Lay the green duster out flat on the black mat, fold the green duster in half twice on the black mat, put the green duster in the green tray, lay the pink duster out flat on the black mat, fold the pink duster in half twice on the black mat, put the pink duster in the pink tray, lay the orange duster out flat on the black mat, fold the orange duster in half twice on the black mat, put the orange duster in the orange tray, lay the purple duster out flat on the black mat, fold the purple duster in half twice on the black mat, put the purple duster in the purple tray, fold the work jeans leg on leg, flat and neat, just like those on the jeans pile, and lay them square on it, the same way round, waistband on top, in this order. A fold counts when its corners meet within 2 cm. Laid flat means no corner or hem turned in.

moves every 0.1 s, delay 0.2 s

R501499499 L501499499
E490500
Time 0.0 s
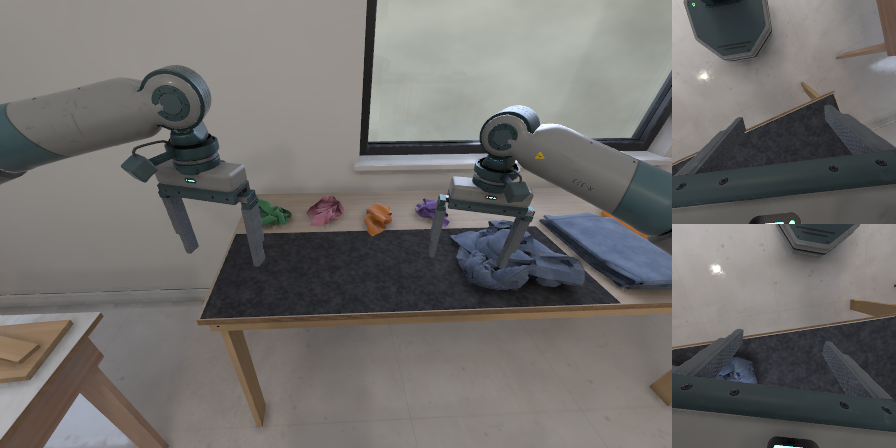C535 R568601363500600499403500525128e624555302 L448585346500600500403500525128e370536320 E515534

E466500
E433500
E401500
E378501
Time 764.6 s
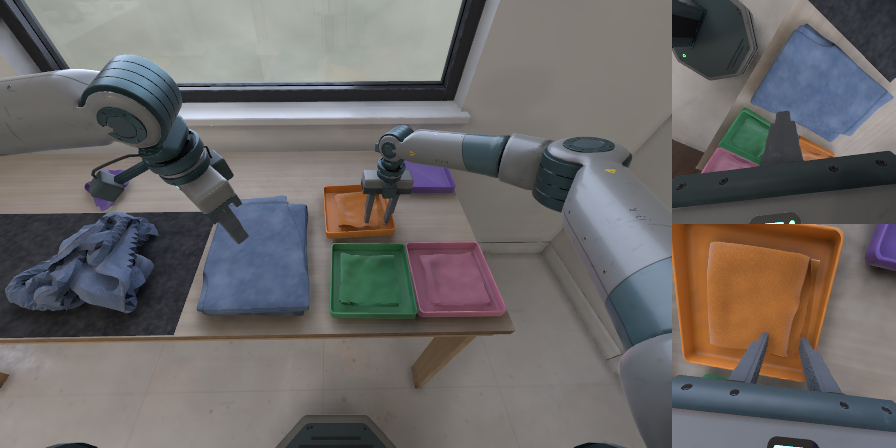C549 R531661392492600500599508508050e593569334 L456600328512598512429500570000e365544308 E500549

hold
R502503499500500501490
R504503499500500501490
hold
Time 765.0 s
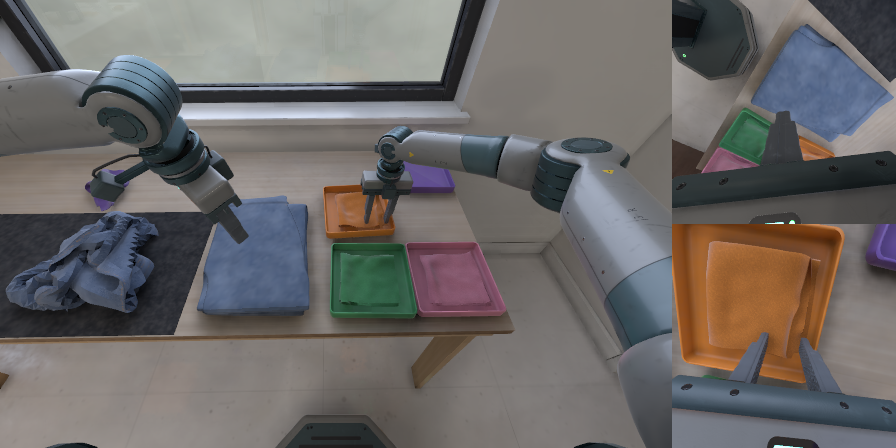C549 R531661392492600500599508508040e593569335 L456600328512598512429500570000e365544308 E500549

hold
hold
hold
R503503498500500500505
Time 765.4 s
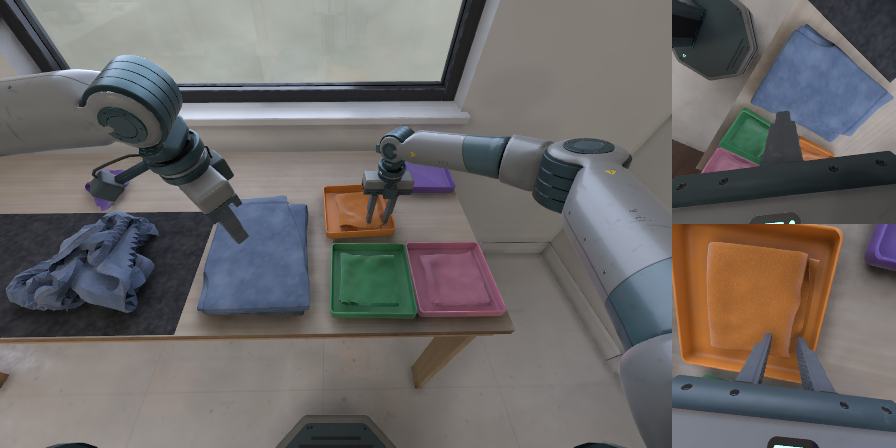C549 R531661393491600500599509508040e594569334 L456600328512598512429500570000e365544308 E500549

hold
R502503498500500500497
hold
hold
hold
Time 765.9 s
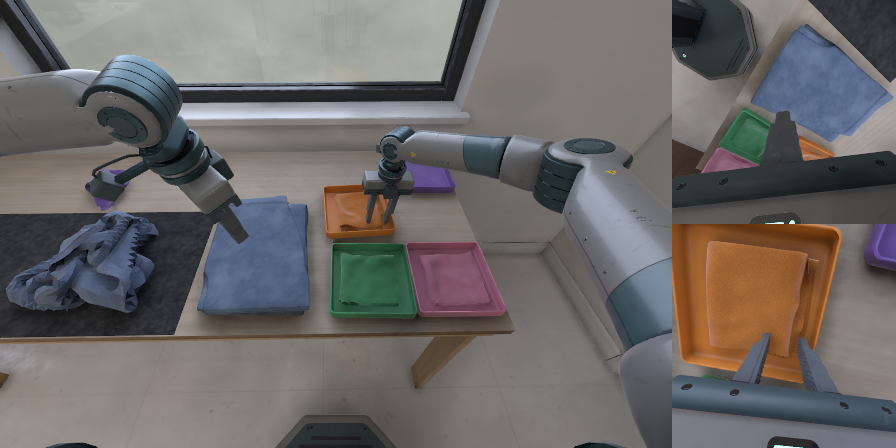C549 R532661393491600500599509508041e594569334 L456600328512598512429500570000e365544308 E500549

R503503499500500501494
R505503499
hold
hold
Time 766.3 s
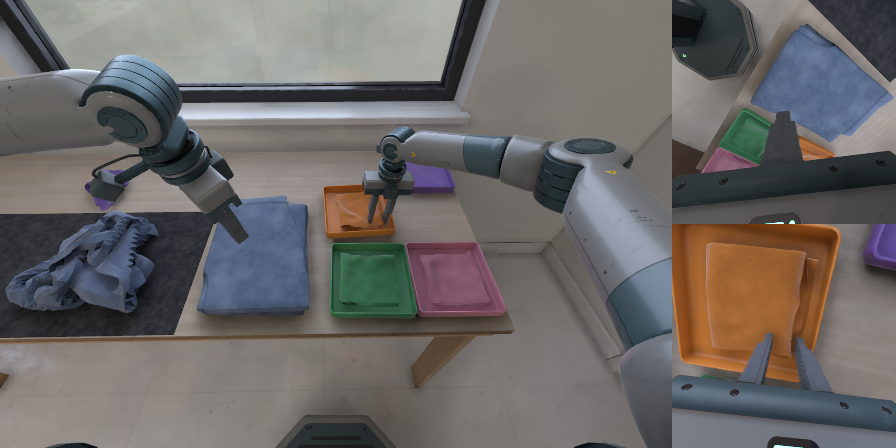C549 R532661393491600500599509508035e595570334 L456600328512598512429500570000e365544308 E500549

R503502498
hold
hold
hold
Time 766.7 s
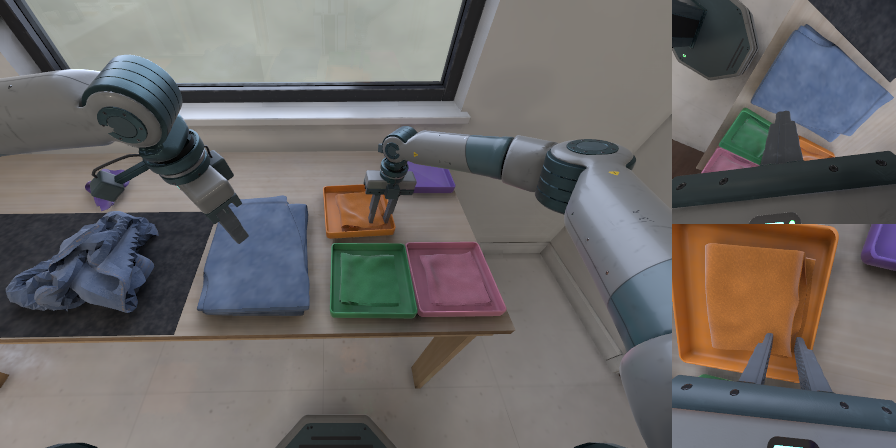C549 R533661393490600500599509508035e595570334 L456600328512598512429500570000e365544308 E500549

R502495498
R503487497500499499500
R504476496500495496500
R504468493501491494500
R505467488501486493500e499474504
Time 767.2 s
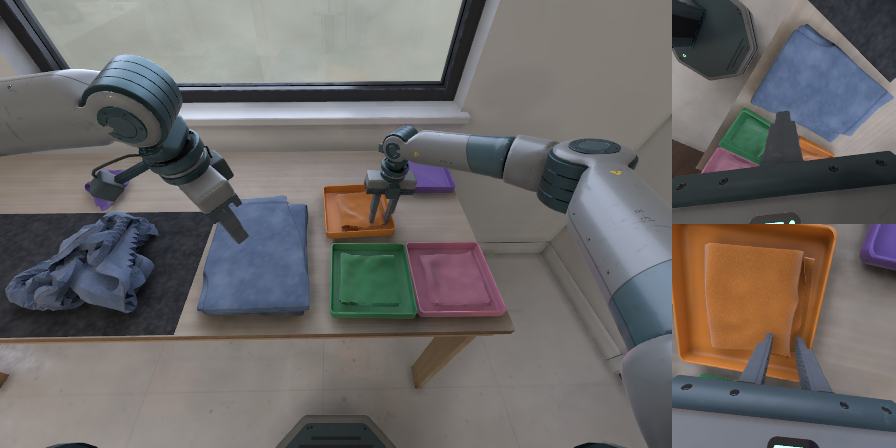C549 R533659392491600500599509508035e596568334 L456600328512598512429500570000e365544308 E500549

R505470484501483493500
R506475480500481495500
R507480478500480497500
R507484476500479499500
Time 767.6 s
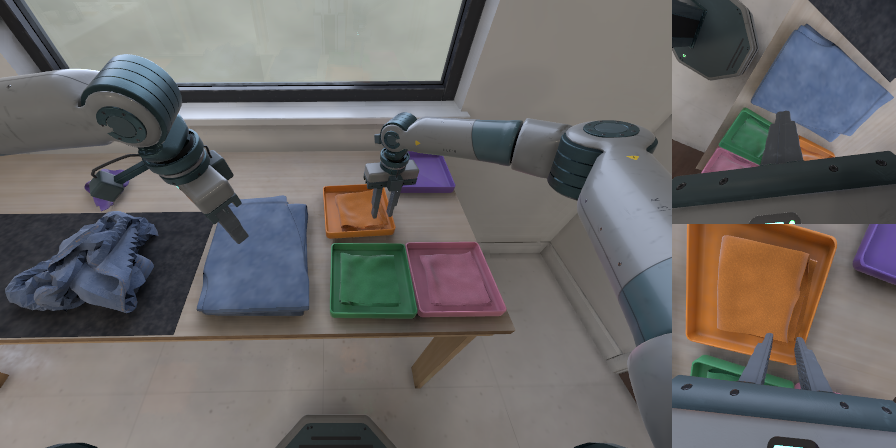C549 R534650389498600501597502523035e598560334 L456600328512598512429500570000e365544308 E500549

R506487475500479500500
R505491478499483500500
R504495483499487500500
R503498489499492500500
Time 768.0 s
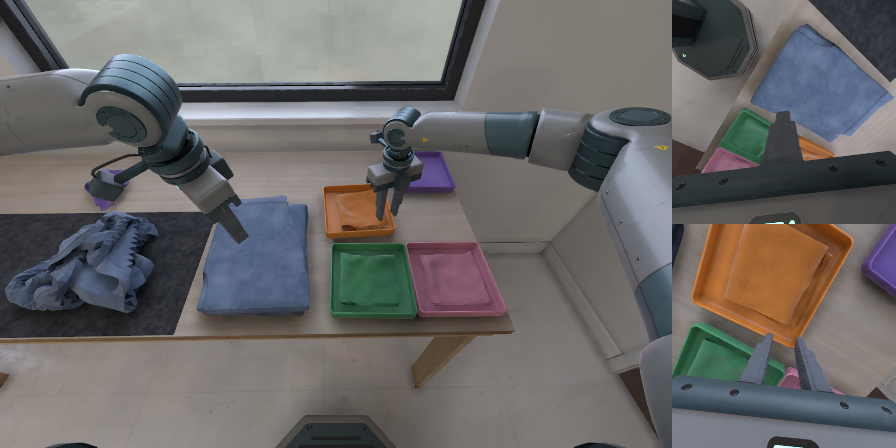C549 R536644382500600501590500544035e603556332 L456600328512598512429500570000e365544308 E500549

hold
hold
R500499498
hold
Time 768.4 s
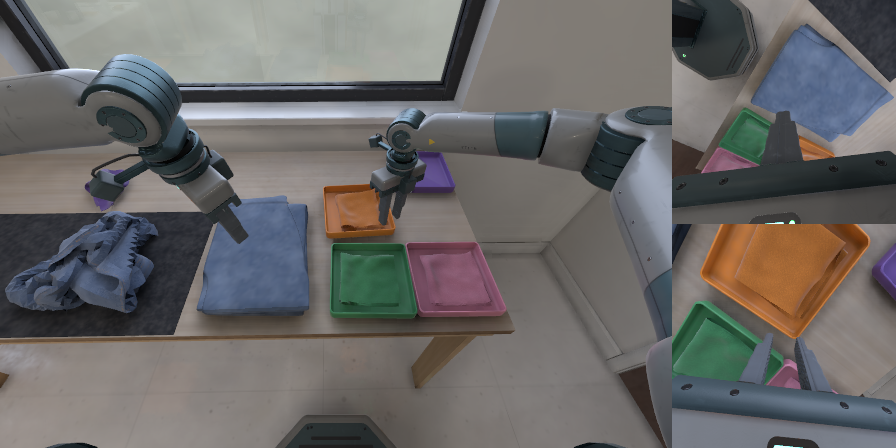C549 R537644379500600500585500552035e605556331 L456600328512598512429500570000e365544308 E500549

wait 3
R500500499
R499500500
hold
R500499499
hold
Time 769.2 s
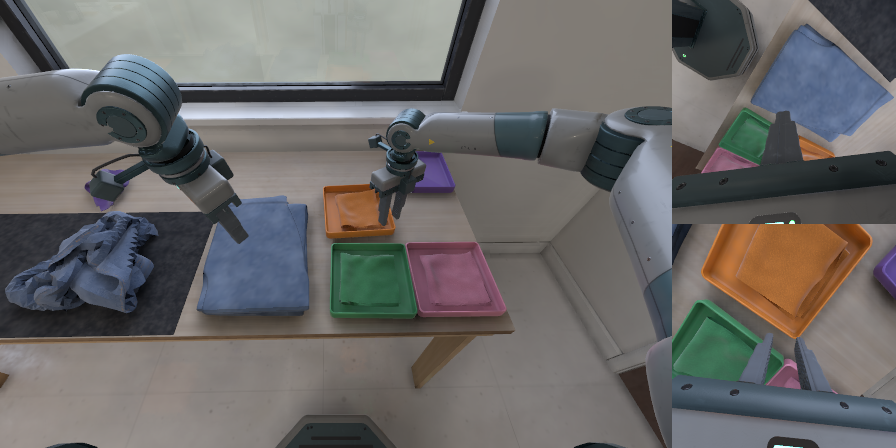C549 R537644379500600500585500552035e604556332 L456600328512598512429500570000e365544308 E500549

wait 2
R503489496500496500503
R507478492500492500500
R512464489500486500497
R517456486500482500500
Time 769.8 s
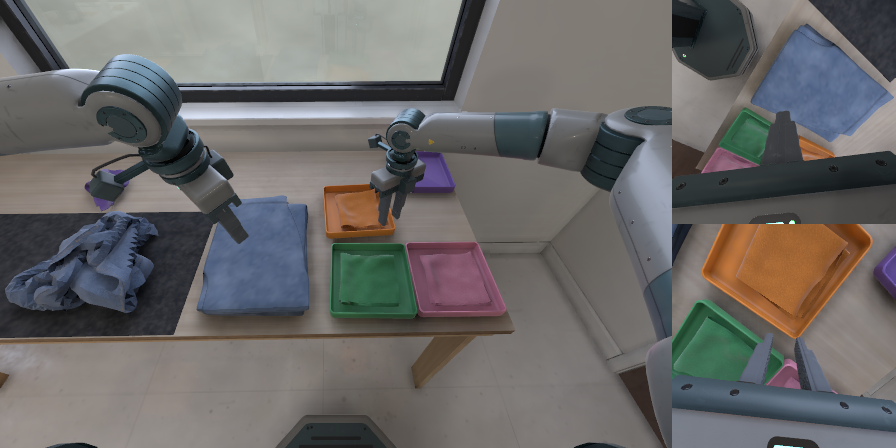C549 R537643378500600500584500554038e605555331 L456600328512598512429500570000e365544308 E500549

R520453483500480500500
R523455481500479500500
R524458480500478500500
R526460479499478500500
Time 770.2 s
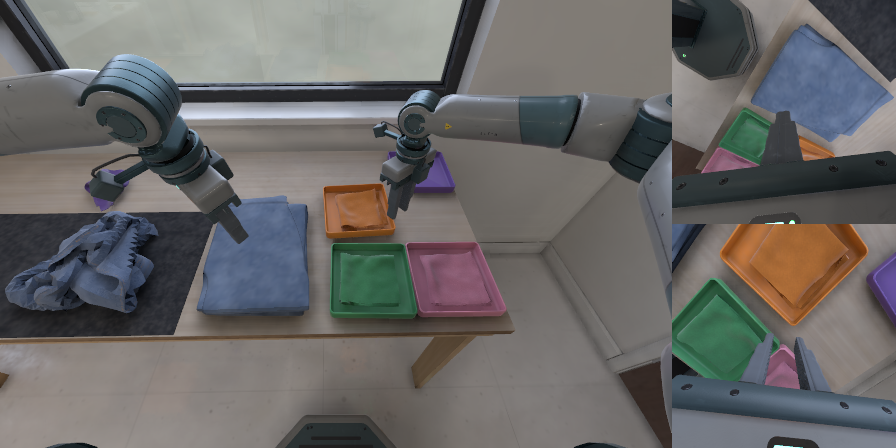C549 R542630375500600500573500569034e613547327 L456600328512598512429500570000e365544308 E500549

R527461479499478500500e525479481
R528462479499478500500
R530464479500478500500
R532466478500478500500
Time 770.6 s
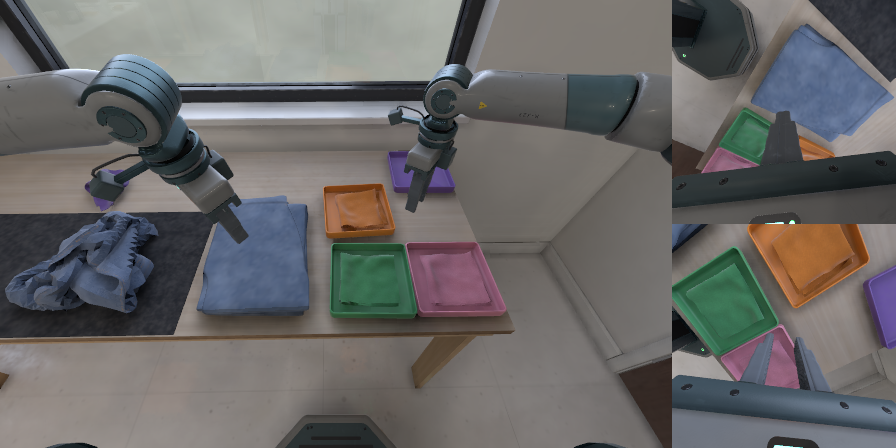C549 R550617369499600500554500584034e622540321 L456600328512598512429500570000e365544308 E500549

R535469476499479500500
R537472475499479499500
R538475475499479499500
R537478477500479499500
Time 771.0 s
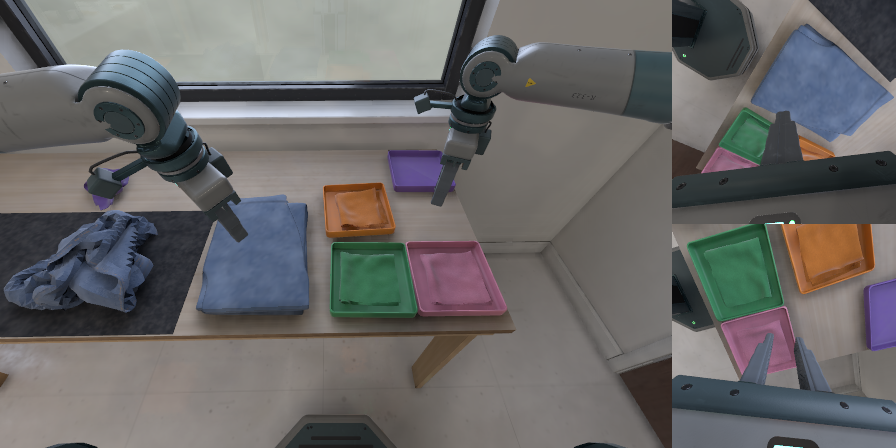C549 R560606362499600500533500595034e632536312 L456599328512598512429500570000e365543308 E500549

R531482480500482500500
R524486485499486500500
R515491490
Re503496496
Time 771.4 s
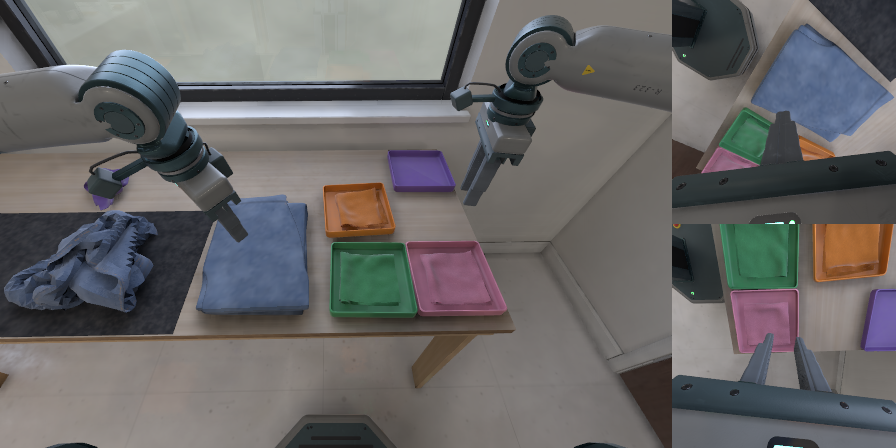C549 R570599356499600500511500599034e640535304 L456599328512598512429500570000e365543308 E500549

hold
hold
hold
hold
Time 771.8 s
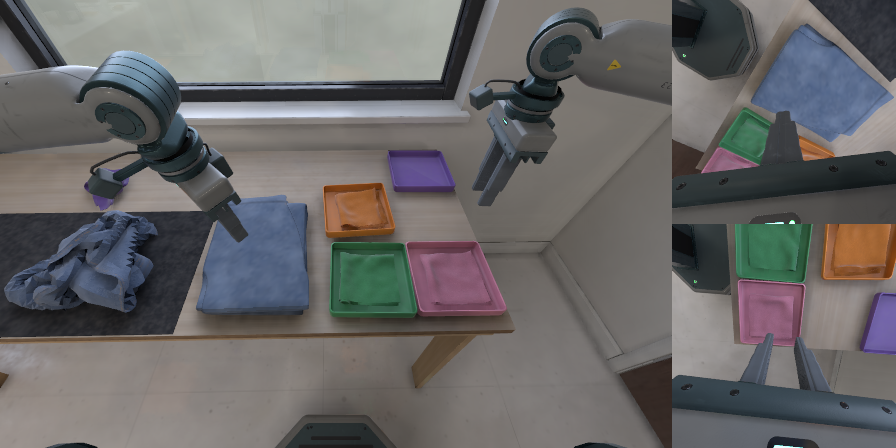C549 R573598354499600499506501600034e641534302 L456600328512598512429500570000e365543308 E500549

B500501500
B500504500
B500508500
R498499499 B500513500
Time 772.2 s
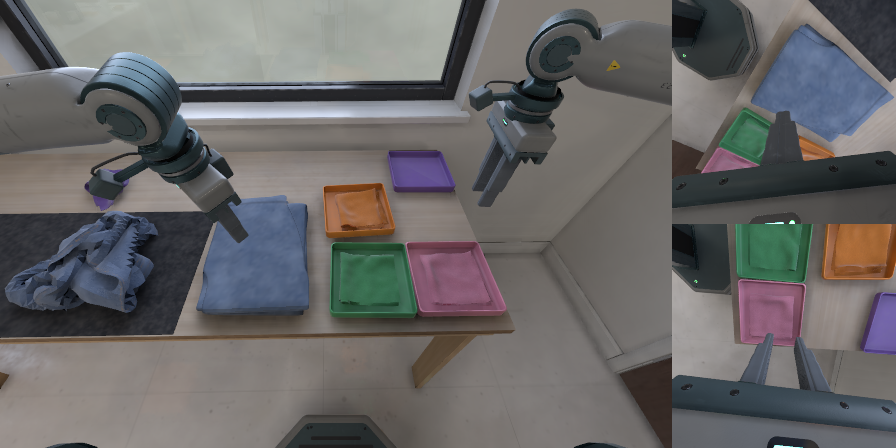C549 R573599354499600499506501600034e641534302 L456600328512599512429500570000e364543308 E500549

B500518500
B500523500
B500526500
B501530500
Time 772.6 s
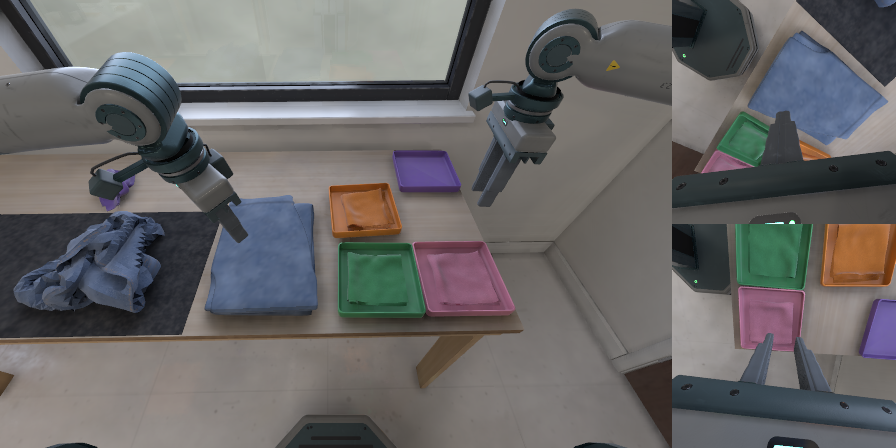C549 R573599354499600499506501600034e641534302 L456600328512599512429500570000e364543308 E500549

B501535500
B500539500
B500542500
B500546500
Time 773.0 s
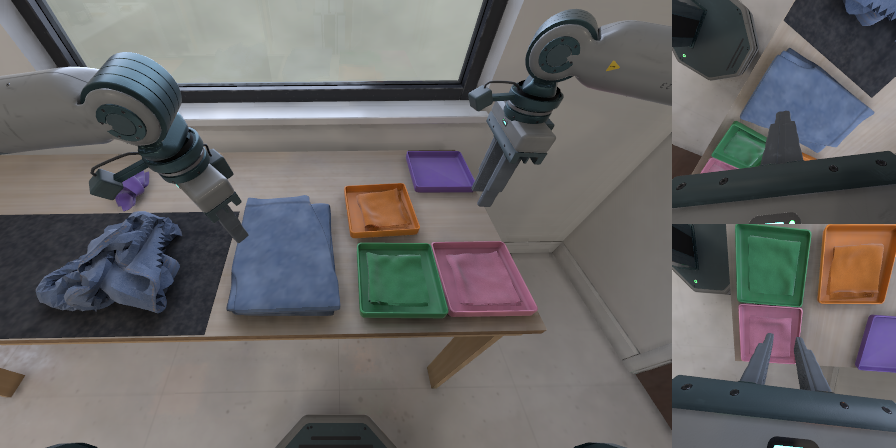C549 R573599354499600499506501600034e641534302 L456600328512599512429500570000e364543308 E500549

B500550500
B501553500
B501556500
B501559500
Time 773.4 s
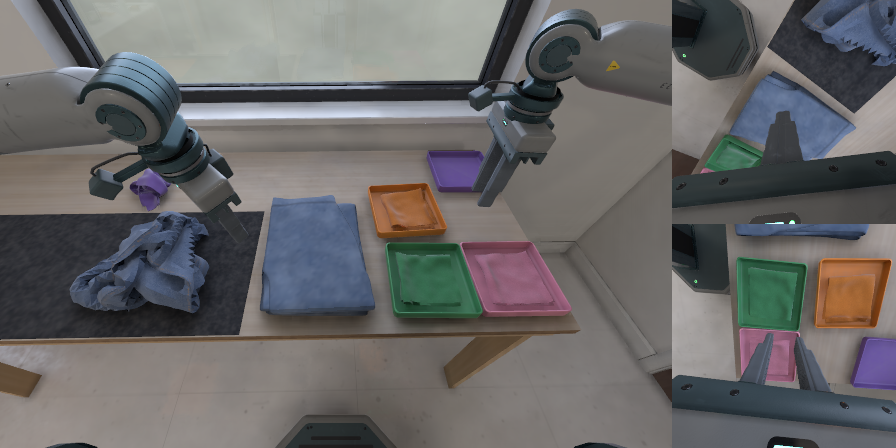C549 R573599354499600499506501600034e641534303 L456600328512598512429500570000e364543308 E500549

B500562500
B500564500
B500567500
B501569500
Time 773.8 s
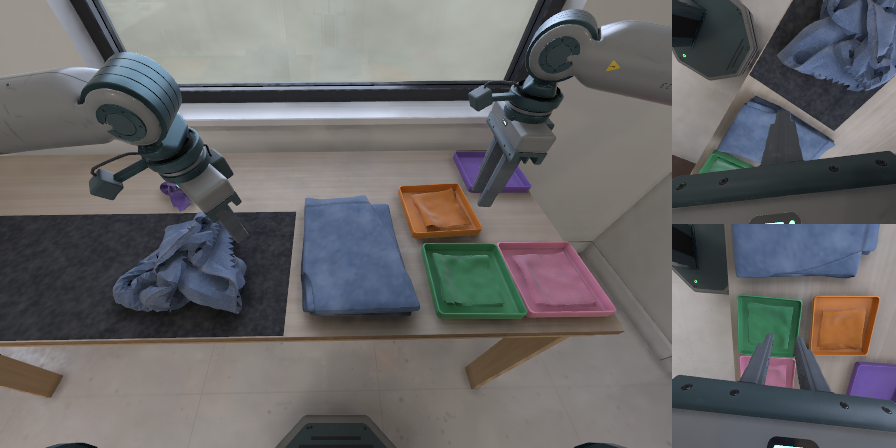C549 R573599354499600499506501600034e641534302 L456600328512599512429500570000e365543308 E500549

B501570500
B501572500
B501574500
B501574500
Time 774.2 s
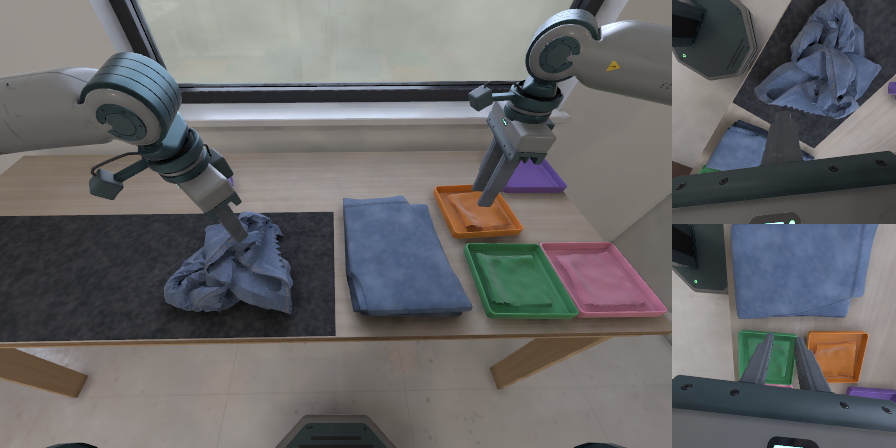C549 R573599354499600499506501600034e641534302 L456600328512599512429500570000e365543308 E500549

B500575500
B500576500
B501576500
B501575500
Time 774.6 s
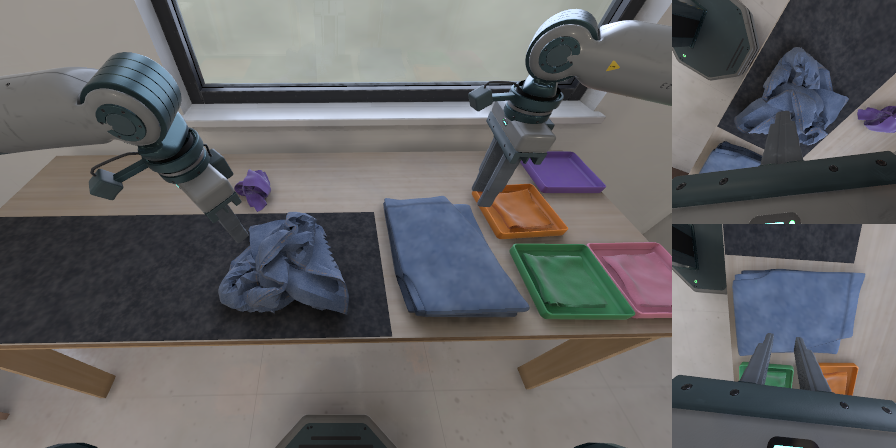C549 R573599354499600499506501600034e641534302 L456600328512598512429500570000e365543308 E500549

B500575500
B500575500
B501574500
B501573500
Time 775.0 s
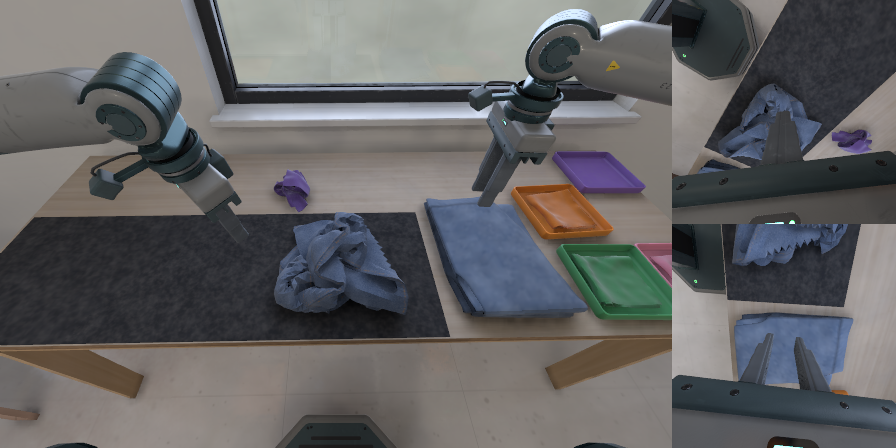C549 R573599354500600499506501600034e641534302 L456600328512598512429500570000e365543308 E500549

B501572500
B500570500
B500568500
B501566500
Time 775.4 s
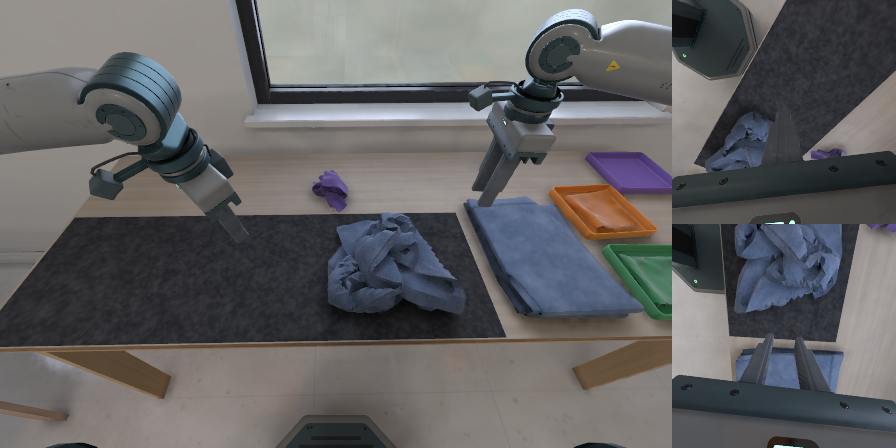C549 R573599354500600499506501600034e641534302 L456600328512598512429500570000e365543308 E500549

B501563500
B500560500
B500558500
B501555500
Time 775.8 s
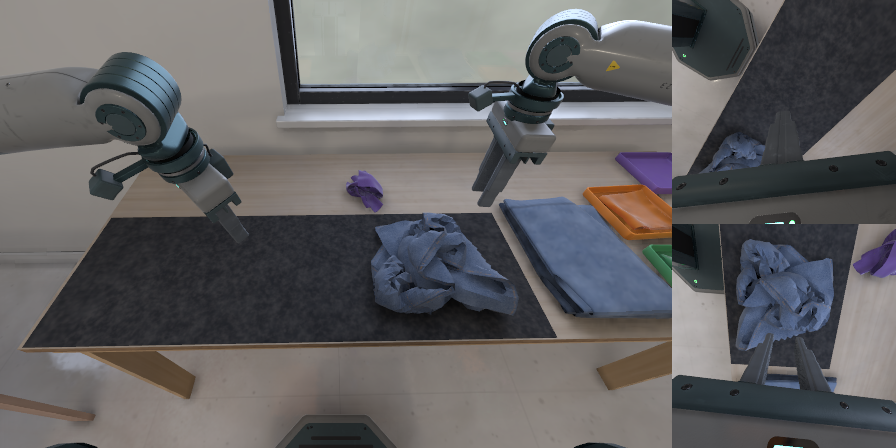C549 R573598354500600499506501600034e642534302 L456600328512598512429500570000e365543308 E500549

B501552500
B500548500
B500545500
B500541501
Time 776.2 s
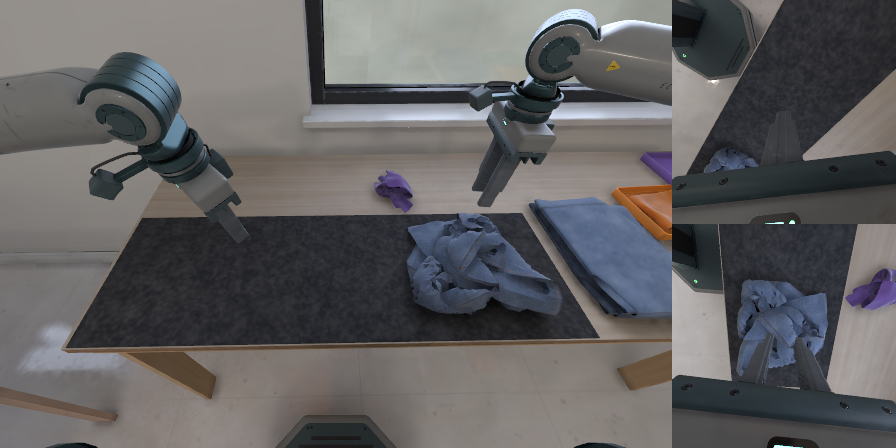C549 R573598354500600499506501600034e642534302 L456600328512598512429500570000e365543308 E500549

B500537500
B500533500
B501529500
B501524500
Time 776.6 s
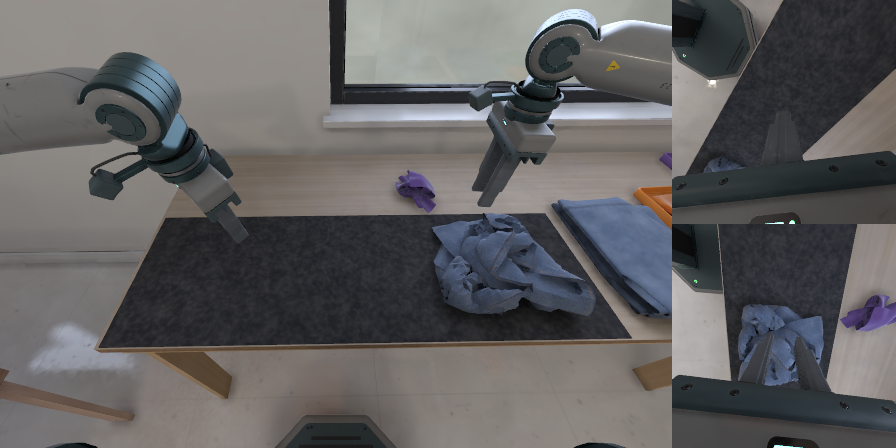C549 R573598354500600499506501600034e642534302 L456600328512598512429500570000e365543308 E500549

B500520500
B500516500
B500512500
B500507500
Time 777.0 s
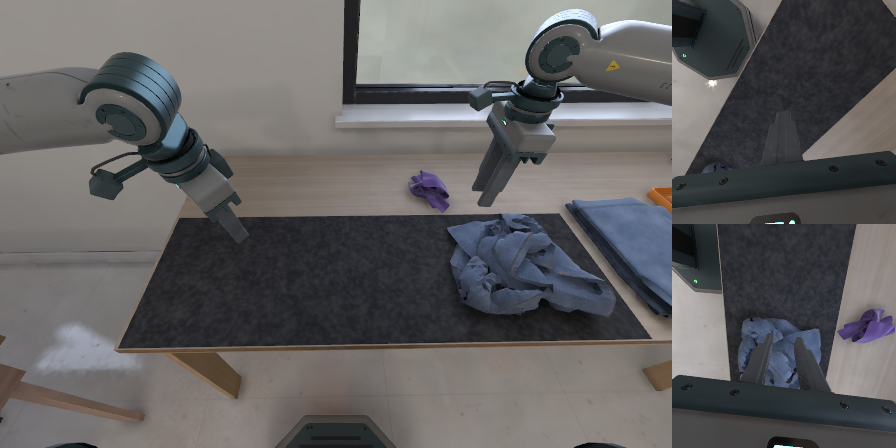C549 R573598354500600499506501600034e642534302 L456600328512598512429500570000e365543308 E500549

hold
hold
R502500501
R503502511
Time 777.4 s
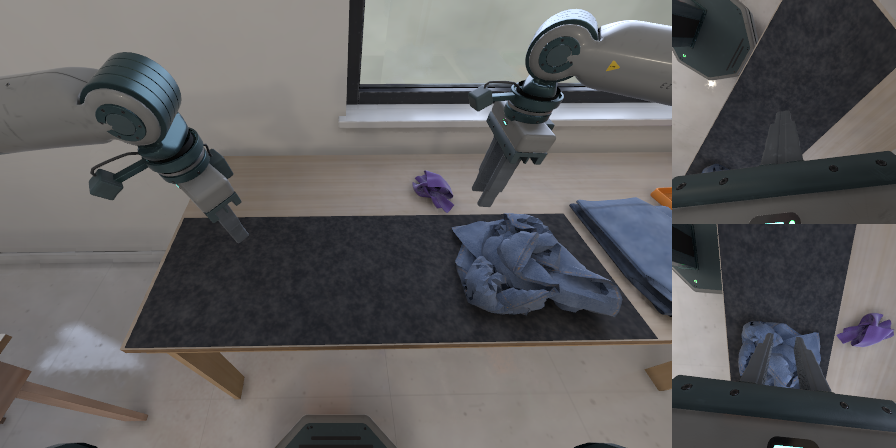C549 R573598354500600499506501600034e641534302 L456600328512598512429500570000e365543308 E500549

R504505524500499500500
R507511539500498500500
R512516549501497500500
R515520556501497500500
